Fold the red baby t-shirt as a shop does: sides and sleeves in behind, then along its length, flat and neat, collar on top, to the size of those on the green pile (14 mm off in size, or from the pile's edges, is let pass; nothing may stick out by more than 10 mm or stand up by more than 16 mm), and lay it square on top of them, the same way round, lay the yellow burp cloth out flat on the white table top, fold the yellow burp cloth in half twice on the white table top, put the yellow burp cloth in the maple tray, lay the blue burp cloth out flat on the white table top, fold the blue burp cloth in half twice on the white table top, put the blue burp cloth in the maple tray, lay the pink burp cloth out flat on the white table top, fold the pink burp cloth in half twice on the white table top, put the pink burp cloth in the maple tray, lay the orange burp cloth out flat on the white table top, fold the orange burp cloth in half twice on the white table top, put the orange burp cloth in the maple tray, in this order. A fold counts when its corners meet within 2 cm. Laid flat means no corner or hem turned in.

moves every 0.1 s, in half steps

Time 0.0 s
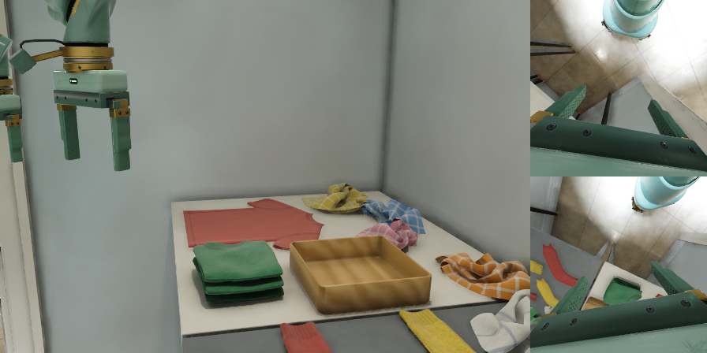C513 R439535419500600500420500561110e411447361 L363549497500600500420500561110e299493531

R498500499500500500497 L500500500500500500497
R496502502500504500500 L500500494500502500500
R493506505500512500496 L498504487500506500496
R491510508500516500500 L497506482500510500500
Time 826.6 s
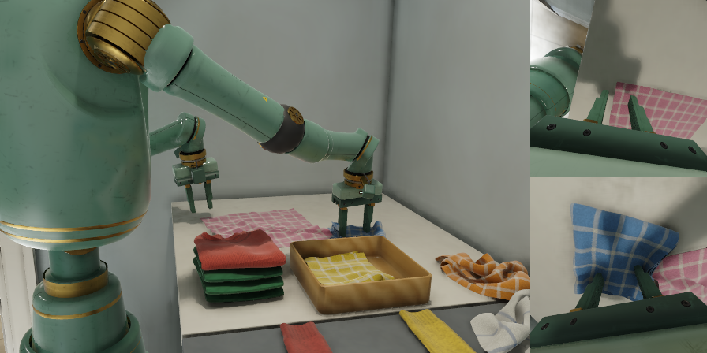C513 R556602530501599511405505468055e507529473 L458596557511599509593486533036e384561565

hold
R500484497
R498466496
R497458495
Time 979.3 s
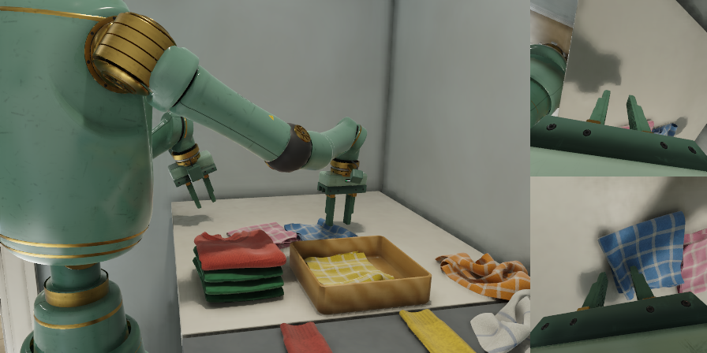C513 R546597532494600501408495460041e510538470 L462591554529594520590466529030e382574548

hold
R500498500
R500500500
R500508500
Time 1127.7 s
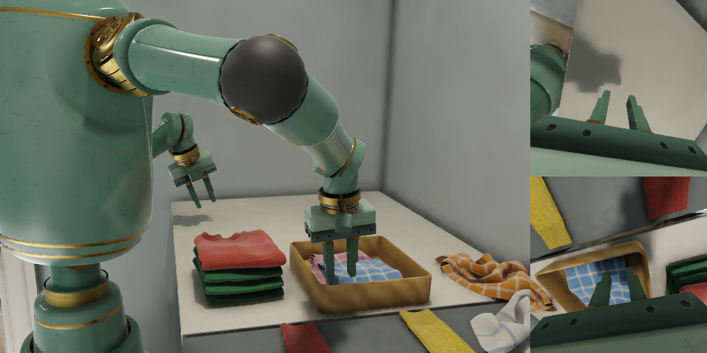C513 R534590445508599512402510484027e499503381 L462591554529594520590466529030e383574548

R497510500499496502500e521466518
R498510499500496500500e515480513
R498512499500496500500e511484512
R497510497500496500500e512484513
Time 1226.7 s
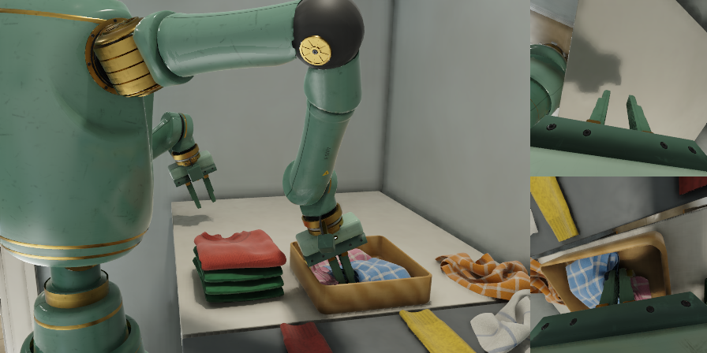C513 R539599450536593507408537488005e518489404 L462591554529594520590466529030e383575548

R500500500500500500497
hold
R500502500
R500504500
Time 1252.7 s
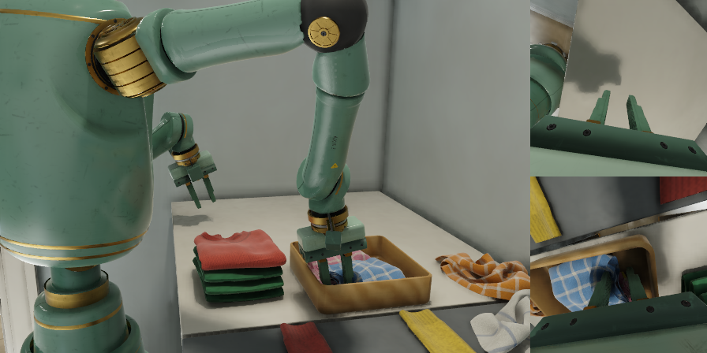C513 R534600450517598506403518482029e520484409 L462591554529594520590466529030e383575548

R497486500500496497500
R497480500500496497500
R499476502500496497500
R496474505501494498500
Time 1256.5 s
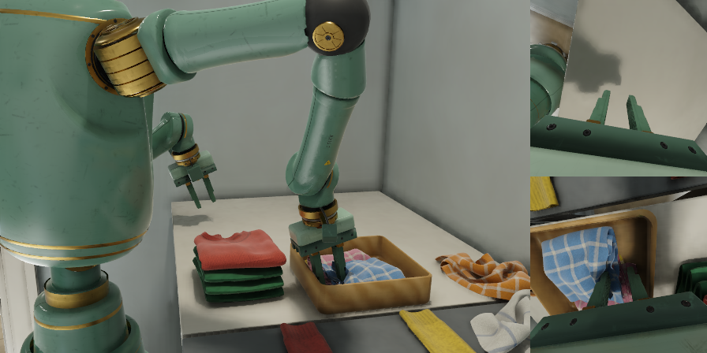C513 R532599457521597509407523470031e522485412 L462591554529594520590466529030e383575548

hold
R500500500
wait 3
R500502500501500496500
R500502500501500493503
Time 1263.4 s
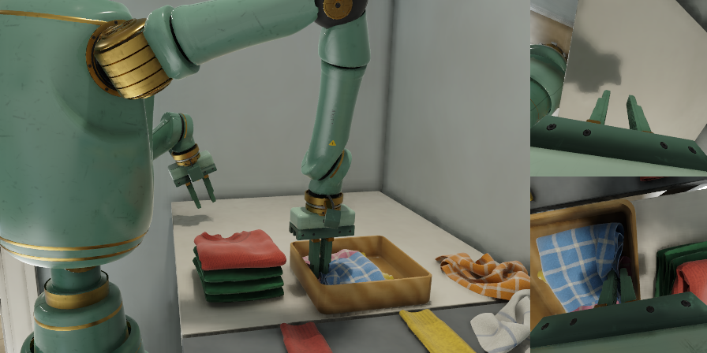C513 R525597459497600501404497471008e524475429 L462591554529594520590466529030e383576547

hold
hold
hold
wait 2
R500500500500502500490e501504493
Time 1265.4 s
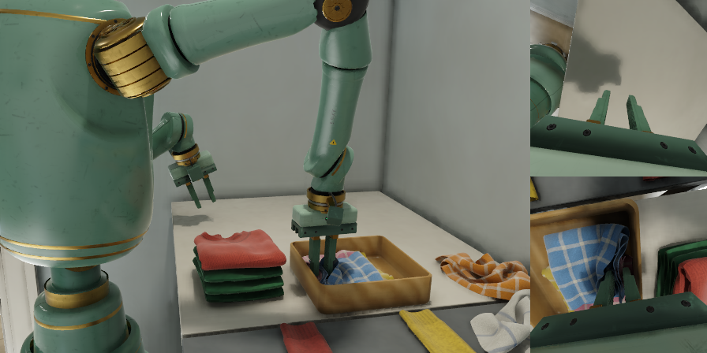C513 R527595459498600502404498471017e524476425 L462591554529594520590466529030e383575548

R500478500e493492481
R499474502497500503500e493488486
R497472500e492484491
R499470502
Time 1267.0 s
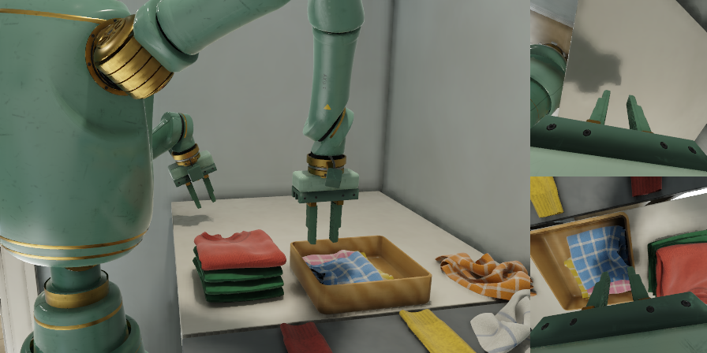C513 R527579458500600502403500476032e517465417 L462591554529594520590466529030e383575548

R497500503500518500500
R499500504500520500500
R499500504498520499500
R499502504497522500500e503504505
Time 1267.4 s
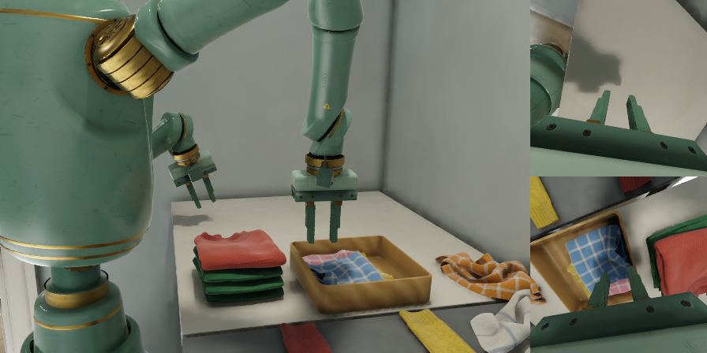C513 R527580459500600501401501489032e518464420 L462591554529594520590466529030e383575548

R499502504499524502500e504512493
R499502504500526500504
R499502504498528499500e504500511
R498504506498528499500
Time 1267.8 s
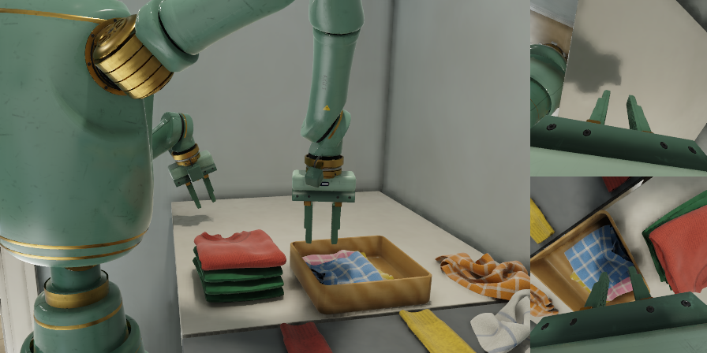C513 R526580460500600500401500511036e518465421 L462591554529594520590466529030e383575548

R498504506498530499500e505508504
R497504503498530499500e504512495
R497506503498530499500
R498506506498532499500e505506510
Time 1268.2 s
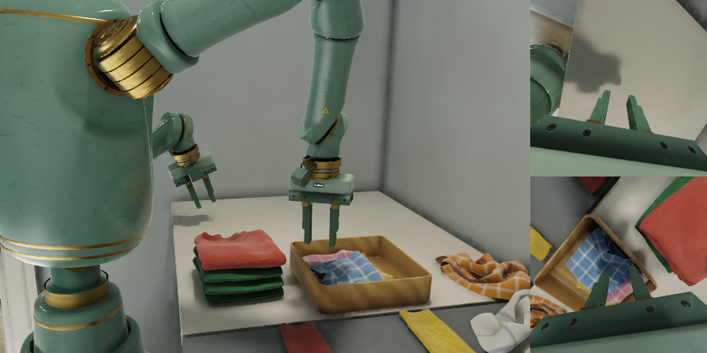C513 R526582461501600498406502534036e519466422 L462591554529594520590466529030e383575548

R499504507497532500500e506512500
R499506504499532502505e505516494
R499506504500532500500
R498506506498532499500
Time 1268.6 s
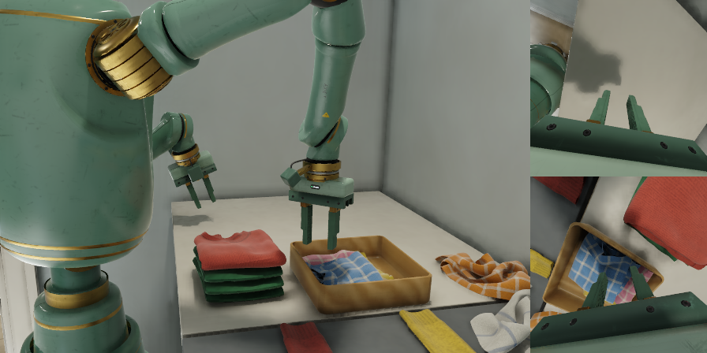C513 R526583462500600497417502556041e521469423 L462591554529594520590466529030e383575548

R498506506498532499500
R498506506498532499500e505506510
R497506503500530500500e504510498
R497506503500530500500e503514490
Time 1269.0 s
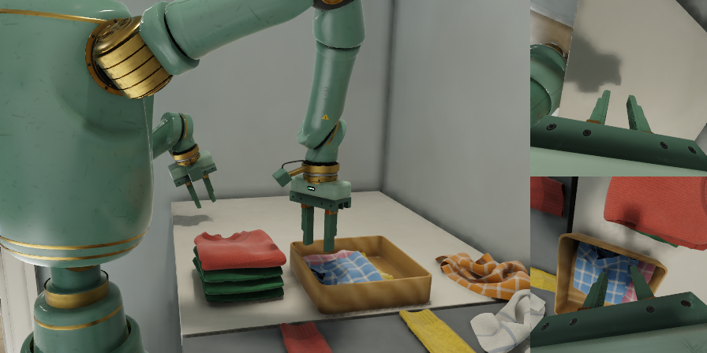C513 R525585464500600496434503575041e522470425 L462591554529594520590466529030e383575548

R499506504498530499500
R499508504498528499500
R497506503500526500500
R497506503500526500500e503504503
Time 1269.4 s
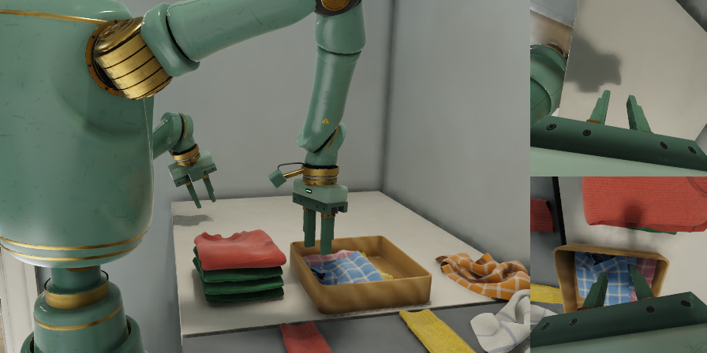C513 R525586465499600495452504587041e522471427 L462591554529594520590466529030e383575547

R496508502500526500500
R496508502500524500500
R497506503498520499500
R497506503498518499505
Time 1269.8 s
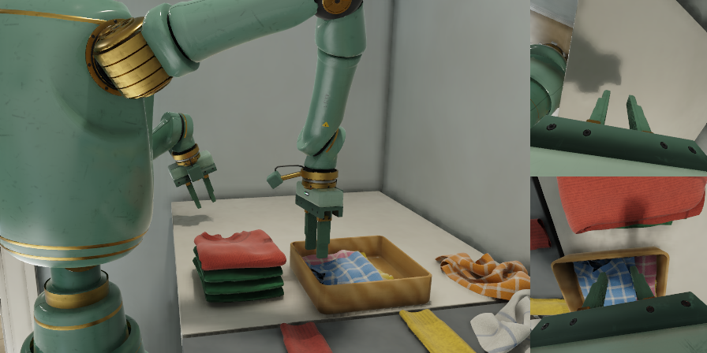C513 R525588465499600495467505594041e523472429 L462591554529594520590466529030e383575548

R497506503501518498500e503510500
R499504504501516498500
R499502502e501506496
Re501506493
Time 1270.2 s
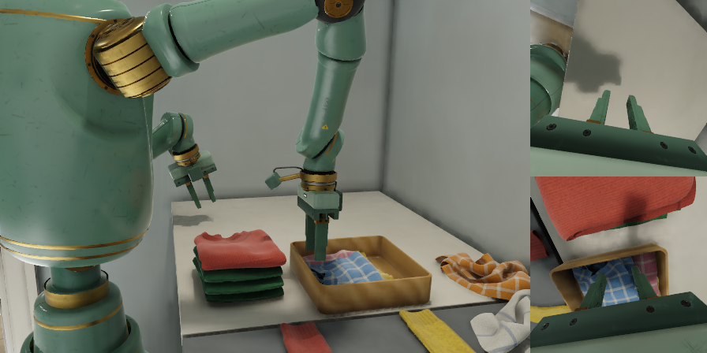C513 R524589466499600495479505598046e524474429 L462591554529594520590466529030e383575548

hold
hold
R500500500
R502504501
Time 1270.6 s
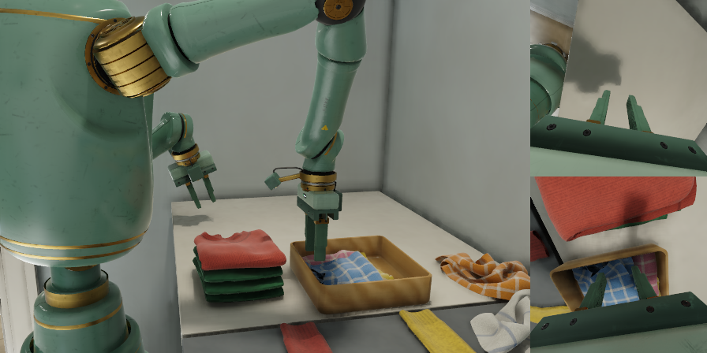C513 R524589466499600495479505598046e524474428 L462591554529594520590466529030e383575548

R502508501
R500510500
R500510500
R500510500
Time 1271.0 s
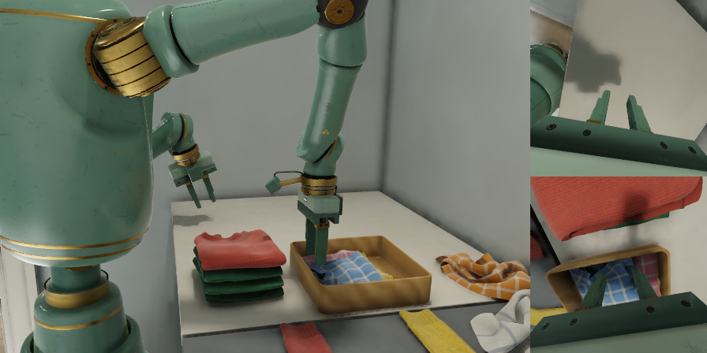C513 R525591466499600495479505598046e524476429 L462591554529594520590466529030e383575548

R501510498
R503510500
R503510500
R500510500
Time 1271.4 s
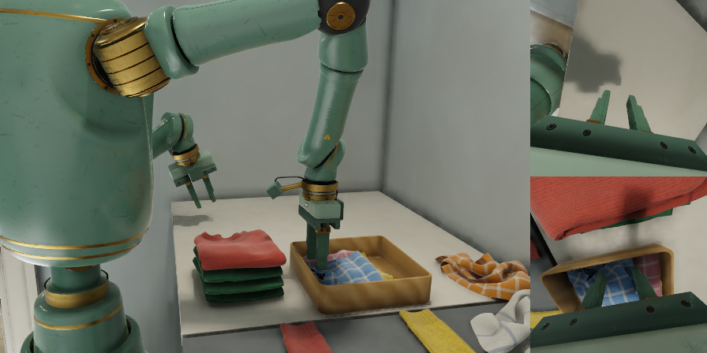C513 R525594466499600495479505598046e525478430 L462591554529594520590466529030e383575548

R502510501
R502510501
R500510500
R500508500
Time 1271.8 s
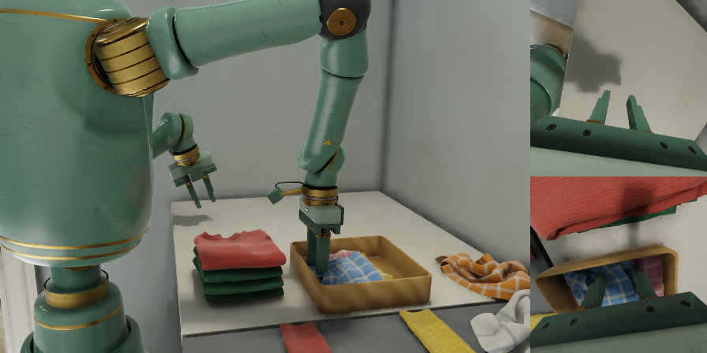C513 R525596466499600495479505598046e526480431 L462591554529594520590466529030e383575548

R499508502
R499510502
R500512500
R498512499
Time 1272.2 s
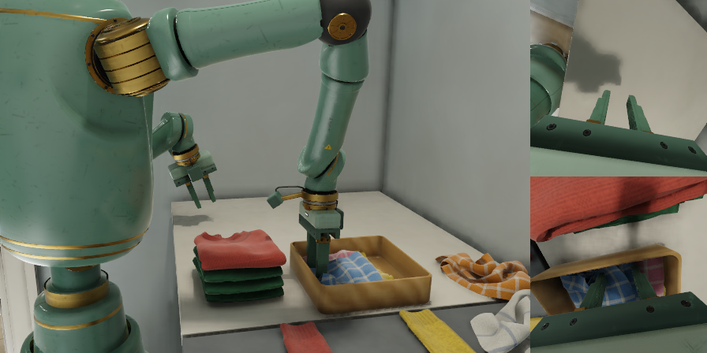C513 R525599466499600495479505598046e526481432 L462591554529594520590466529030e383575548

R498510499
R500496500
hold
hold
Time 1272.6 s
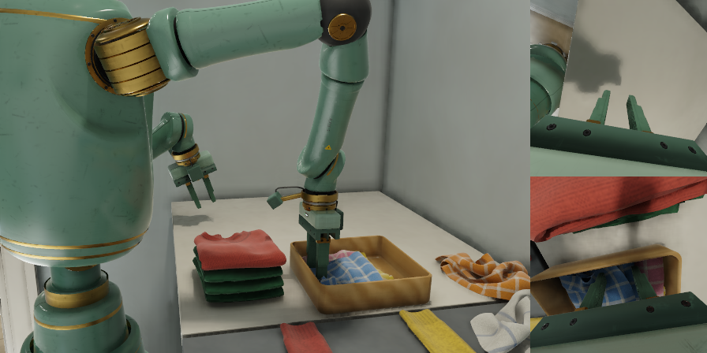C513 R525599466499600495479505598046e526481433 L462591554529594520590466529030e383575548

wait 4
R500502500
hold
R498502499
hold
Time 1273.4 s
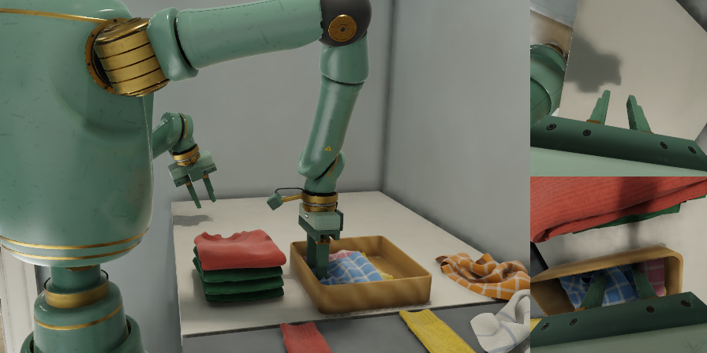C513 R525599466499600495479505598046e526482433 L462591554529594520590466529030e383575548

hold
R500500500
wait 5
R500502500500500500497
R500502500500502500496
R499500502
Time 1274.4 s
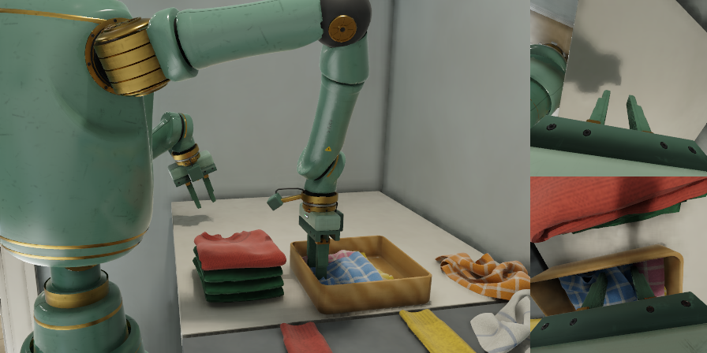C513 R525599466499600495479505598042e526482433 L462591554529594520590466529030e383575548

R497500503500502500500
R497500503499502502497
hold
R499500502498502499497
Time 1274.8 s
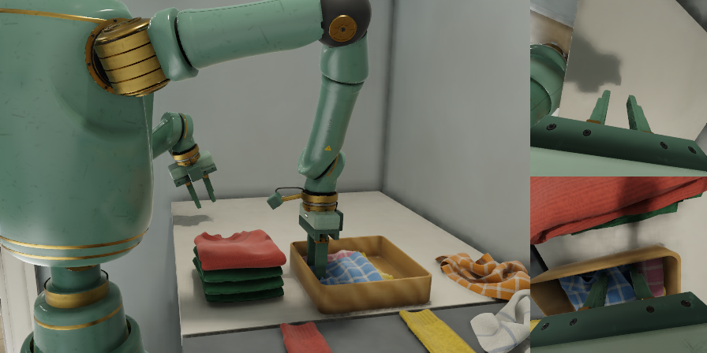C513 R525599467498600494481506598039e526482434 L462591554529594520590466529030e383575548

hold
R497502503500502500497
hold
R500500503500502500500
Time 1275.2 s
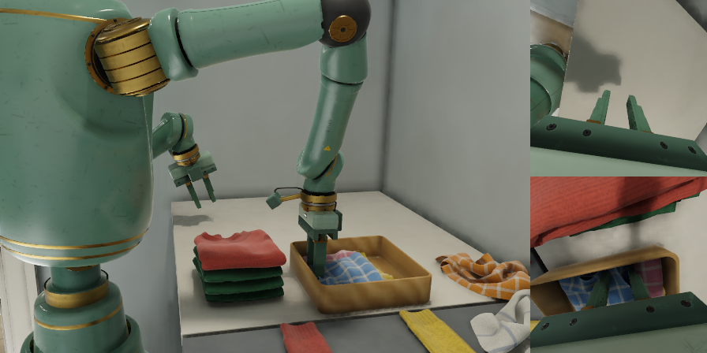C513 R525599467499600493482506598033e527482435 L462591554529594520590466529030e383575548

R499500504500504500500
R499500504500504500497
hold
R499500502500502500497
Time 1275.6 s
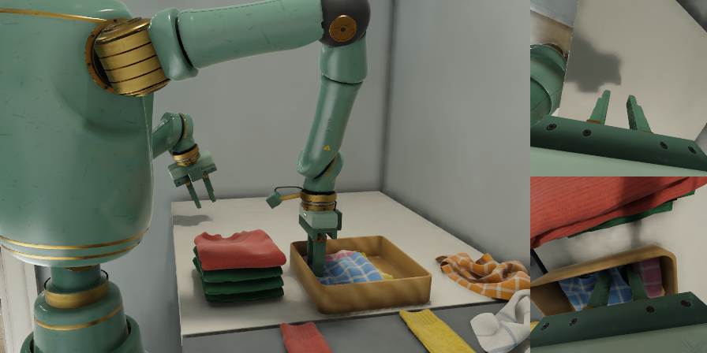C513 R525599468499600493484507599030e527482436 L462591554529594520590466529030e383575548

R497500503
R497500503500502500497
hold
R499502502500502500500
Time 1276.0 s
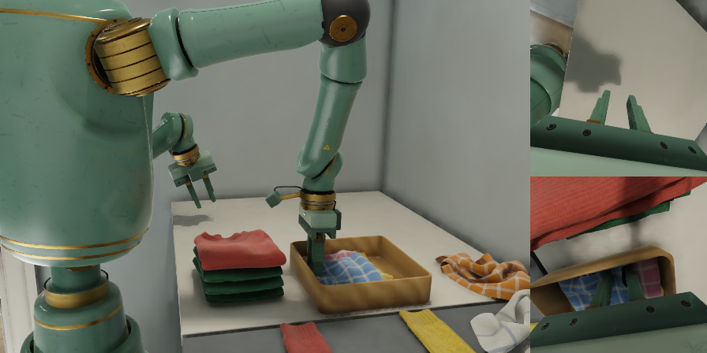C513 R525599468498600493486507599024e527482436 L462591554529594520590466529030e383575548

R500502503
R499500504500502500500
hold
hold
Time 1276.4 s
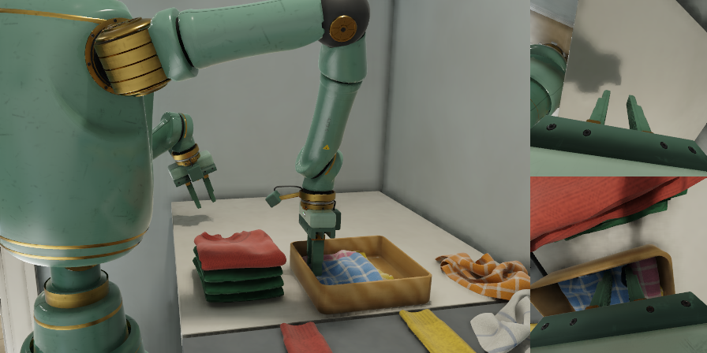C513 R525599469498600493487507599024e527482437 L462591554529594520590466529030e383575548

hold
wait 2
R500494500
R500486500e499498483
R499480502e497496479
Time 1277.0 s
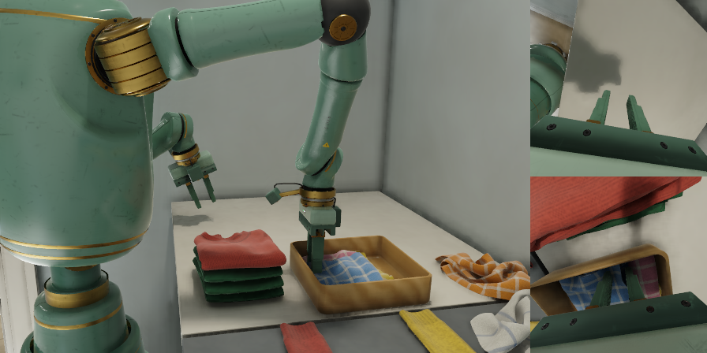C513 R525597469498600493487507599024e526481435 L462591554529594520590466529030e383575548

R498476499e496492481
R498474499500498497500e495488478
R502472501501498498504e494484479
R507472501503498500500
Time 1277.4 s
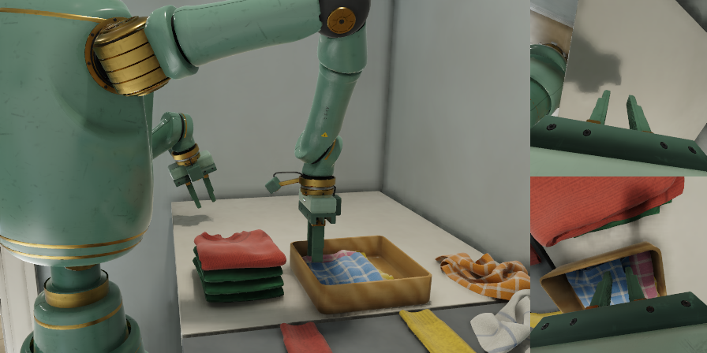C513 R525592469499600494486506599028e525478431 L462591554529594520590466529030e383575548

R510470501501496498500
R513472500501496498500
R517476499504496498506
R520480498504496498500
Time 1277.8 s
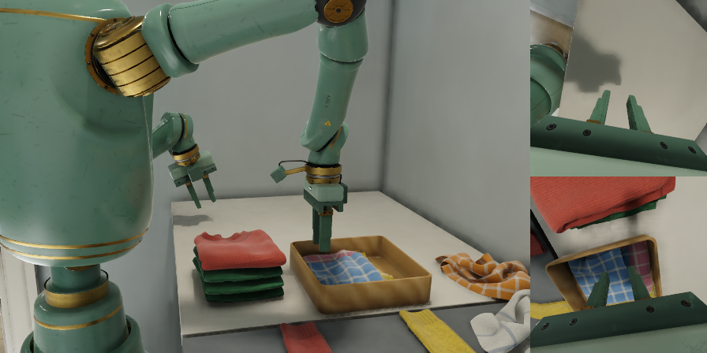C513 R528586469501600496483504599034e524475426 L462591554529594520590466529030e383575548

R520482498503496497505
R521486500503496497500
R524486499504498495500
R525488498504498495500
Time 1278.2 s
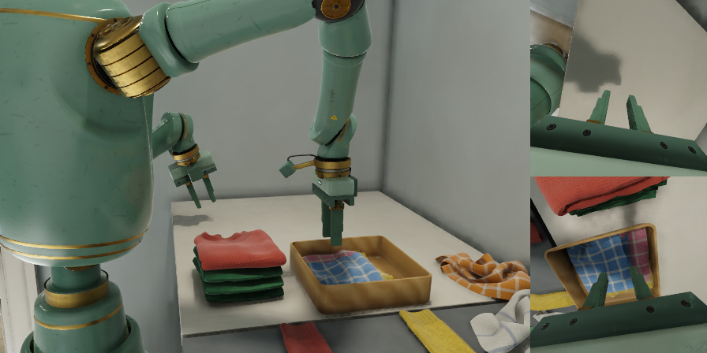C513 R533583469504600499481502598039e522473423 L462591554529594520590466529030e383575548

R524492497503496497506
R523494498
R518496500501500498500
R510498501
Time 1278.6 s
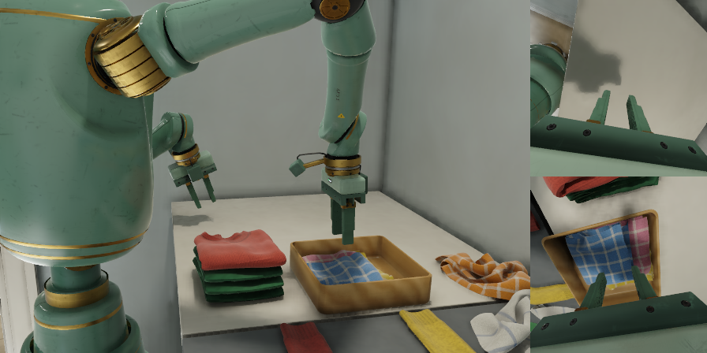C513 R538582468505600500479501598045e522474421 L462591554529594520590466529030e383575548

hold
hold
R489500504504498501496
R481502510507498504500
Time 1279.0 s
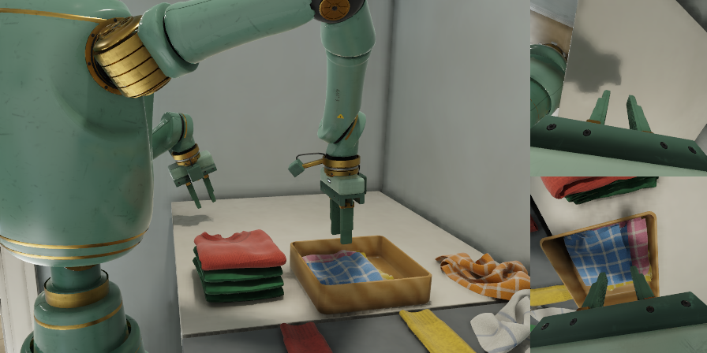C513 R537582469505600502479499598041e522474420 L462591554529594520590466529030e383575548

R477504512509500505497
R473506514510500506500
R471506512512500505497
R473508514512500505500
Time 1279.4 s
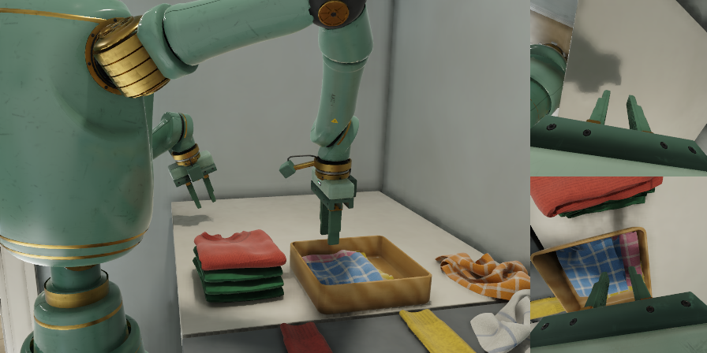C513 R531583472500599510479490597035e522476418 L462591554529594520590466529030e383575548

R470510514512500508497
R471512512513498506500
R473516511512498505497
R475518511509500505500
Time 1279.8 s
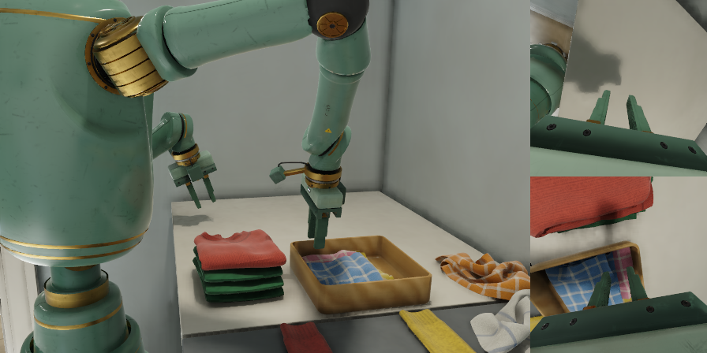C513 R526586475496598518479482596029e522480415 L462591554529594520590466529030e383575548

R479522509506500505497e504524495
R481524507505500504500e506524502
R486524504504500501497e506514508
R490520502504500501500e505508512
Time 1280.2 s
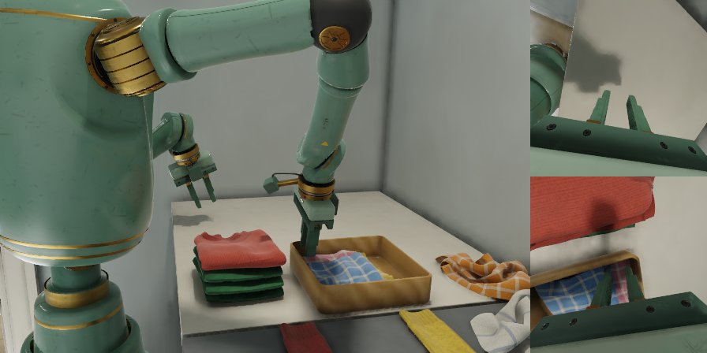C513 R521592476494597522479477595023e523484416 L462591554529594520590466529030e383575548

R493512502503500503497e504504508
R497502500
R498498499500500500497
hold
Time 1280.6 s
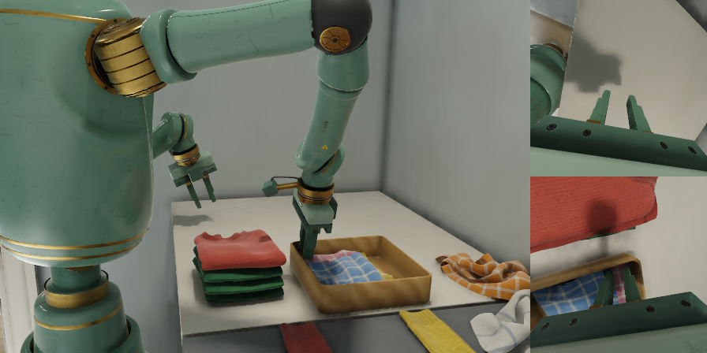C513 R521593476493597523479476595017e523484417 L462591554529594520590466529030e383575548

R500500500500500500497
hold
hold
hold
R499502502
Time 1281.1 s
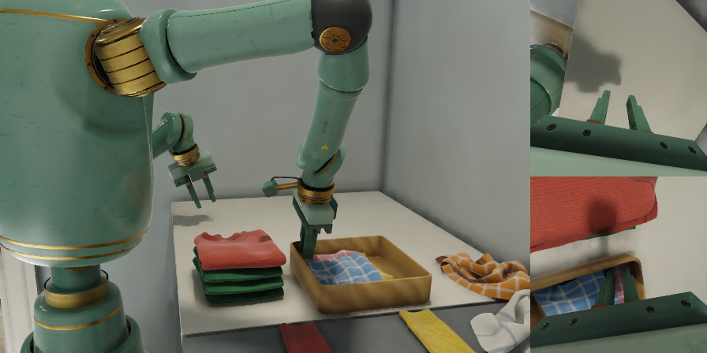C513 R521593476493597523479476595014e523484417 L462591554529594520590466529030e383575548

R499504502
R500506500
R500506500e504496514
R500506500e503492521
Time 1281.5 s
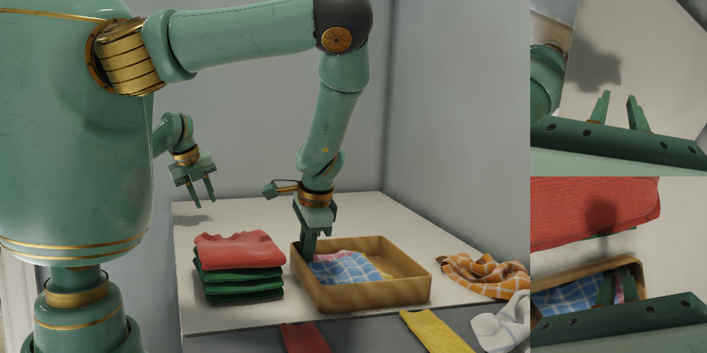C513 R521595477493597523479476595014e524484419 L462591554529594520590466529030e383575548

R500506503e504494519
R499506502
R500506500
R500506500
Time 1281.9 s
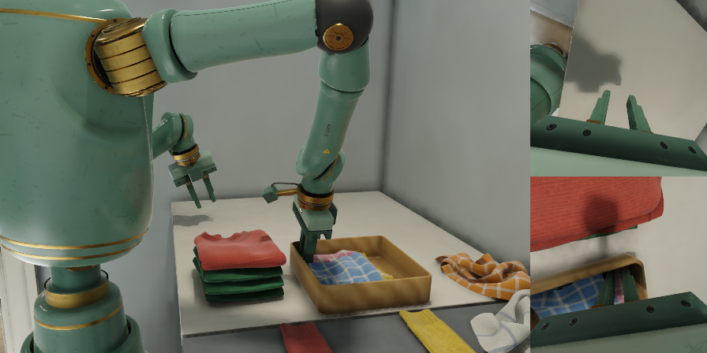C513 R521596477493597523480476595014e525484422 L462591554529594520590466529030e383575548

R500506500
R500508500
R500508500
R500506500
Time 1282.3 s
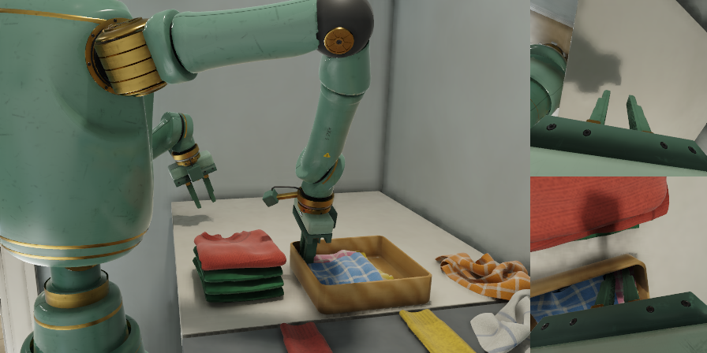C513 R521598477493597523479476595014e525485423 L462591554529594520590466529030e383575548

R498506499
R498508499
R500508500
hold
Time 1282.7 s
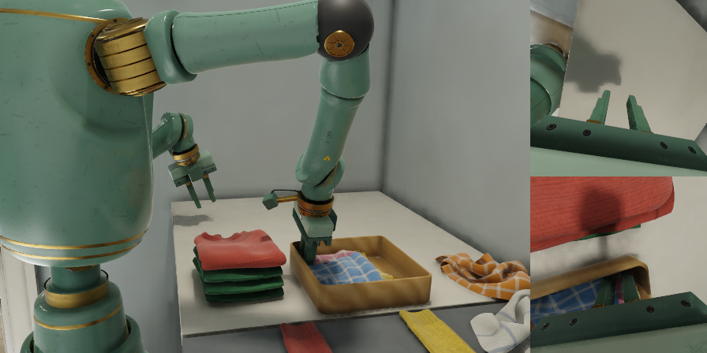C513 R521599477493597523479476595014e525487423 L462591554529594520590466529030e383575548

R498498499
hold
hold
R500500500
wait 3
R500502500
hold
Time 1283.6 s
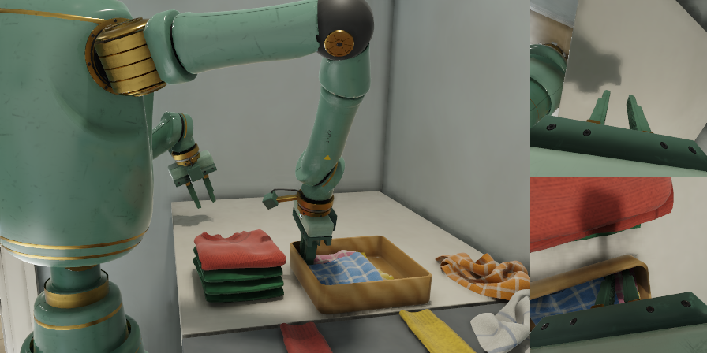C513 R521599477493597523480476595014e525486423 L462591554529594520590466529030e383575548

hold
R500500497
hold
R501502496
R500502494
